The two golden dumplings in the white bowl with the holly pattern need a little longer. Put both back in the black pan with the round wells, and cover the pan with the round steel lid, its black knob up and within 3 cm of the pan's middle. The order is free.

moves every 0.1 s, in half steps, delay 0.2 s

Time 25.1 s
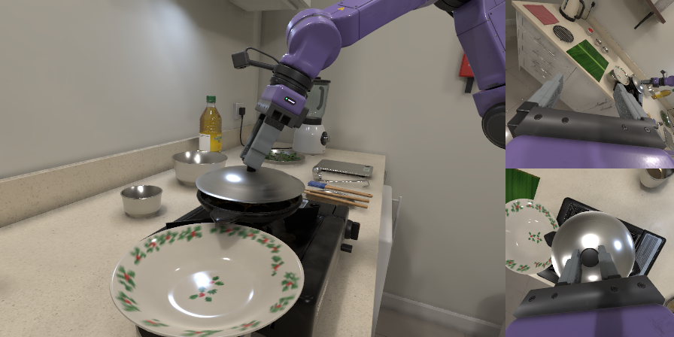C516 R502534374459591493483500599032e595447407 L604491209411541519500458591094e713523221

hold
hold
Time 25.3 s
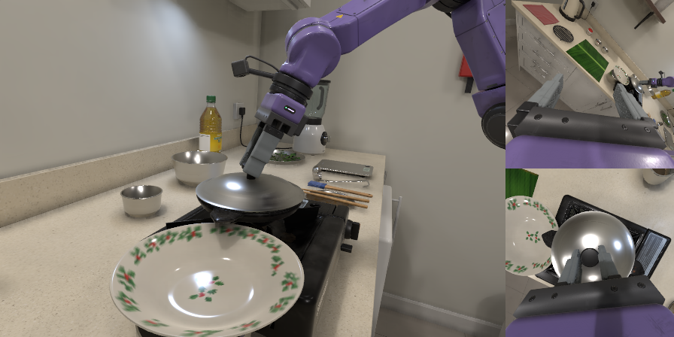C516 R502536374459591493483500599032e594448407 L604491209411541519500458591094e713523221

hold
R500500500500500500527
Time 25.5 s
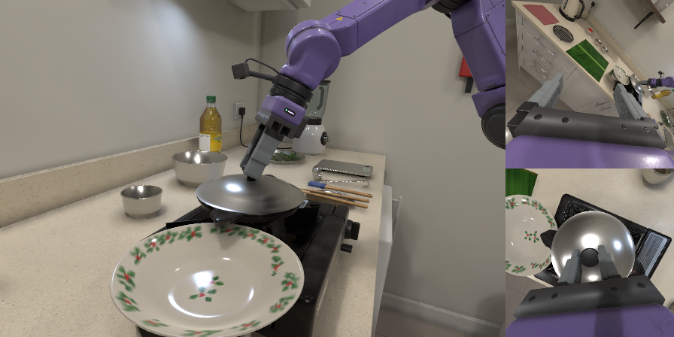C516 R502536375459591493483500599032e594448407 L604491209411541519500458591094e713523221

hold
hold
